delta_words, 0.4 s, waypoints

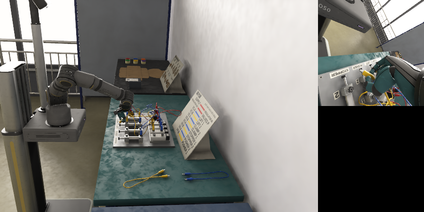R -174 696 1396, 15 99 9, -52 0 85, 1, tips 16 28 90, 15 47 92, 6 37 53. Base. Camera 832, 2 39 92, 100 -6 0

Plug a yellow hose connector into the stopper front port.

R right 8 down 3 tipaway 8 cw 3 tipright 14 close 1t500508497i501492495m500500500 B500500500
